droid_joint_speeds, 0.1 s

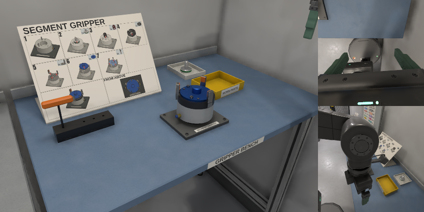R joints 10 11 87 0 81 -10, 425 -134 275, 0 -1 -100, 0 -100 1, 110. Torso joints 438. Base. Camera 121 675 459, 68 -53 -51, -61 -79 1

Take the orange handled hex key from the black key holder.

[-0.56, -0.30, 0.08, 0.00, 0.23, 0.56, 0.00, 0.000, 0.000, 0.000, 0.00]
